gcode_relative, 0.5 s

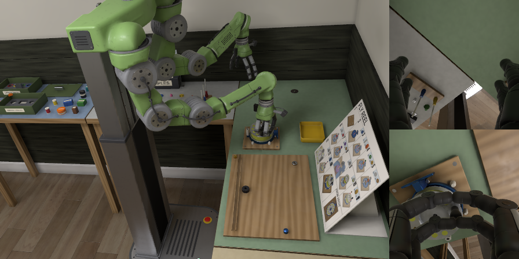R 463 118 72, 0 1 -100, -34 -94 -1, 0, tips 19 -8 130, 18 5 130, -18 9 125, -18 -4 124. L 331 484 180, 0 0 -100, 70 -71 0, 126, tips 18 74 147, 18 -74 147, -18 -74 147, -18 74 147. Base. Camera 538 -1178 1041, -24 78 -58, 97 21 -12

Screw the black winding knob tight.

T1 G91 G1 X-7.6 Y-9.0 Z-0.2 A0.1 B0.2 C-35.9 S0.0
